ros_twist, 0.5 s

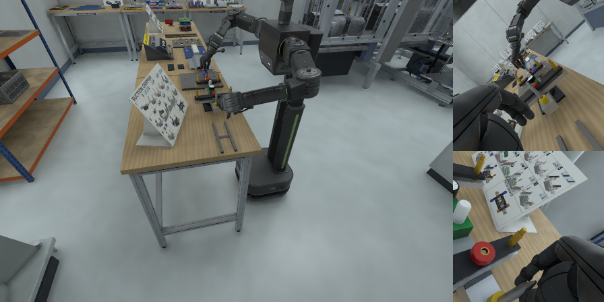R 445 -218 1035, 1 3 -100, 93 37 2, 0, tips 7 35 104, 20 46 106, 5 38 63, -9 35 56, -18 34 51. L 445 356 1070, -1 -34 -94, -1 94 -34, 52, tips 13 -7 105, 20 -71 106, 6 -72 105, -9 -34 55, -18 -33 50. Base. Camera 655 1177 1595, -19 -71 -67, -97 24 2

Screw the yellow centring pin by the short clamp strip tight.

right_twist: {linear: {x: 0.000, y: -0.001, z: 0.000}, angular: {x: 0.00, y: 0.00, z: 0.00}}
right_gripper: {position: 0.000}
right_thumb: {thumb_x: 0.005, thumb_y: 0.003, thumb_z: -0.004}
right_index: {index_x: -0.004, index_y: 0.000, index_z: -0.002}
right_middle: {middle_x: 0.000, middle_y: 0.000, middle_z: 0.000}
right_ring: {ring_x: 0.000, ring_y: 0.000, ring_z: 0.000}
right_little: {little_x: 0.000, little_y: 0.000, little_z: 0.000}
left_twist: {linear: {x: 0.000, y: -0.001, z: 0.000}, angular: {x: 0.00, y: 0.00, z: 0.00}}
left_gripper: {position: 0.052}
left_thumb: {thumb_x: 0.000, thumb_y: 0.000, thumb_z: 0.000}
left_index: {index_x: 0.000, index_y: 0.000, index_z: 0.000}
left_middle: {middle_x: 0.000, middle_y: 0.000, middle_z: 0.000}
left_ring: {ring_x: 0.000, ring_y: 0.000, ring_z: 0.000}
left_little: {little_x: 0.000, little_y: 0.000, little_z: 0.000}
cmd_vel: {linear: {x: 0.000, y: 0.000}, angular: {z: 0.000}}
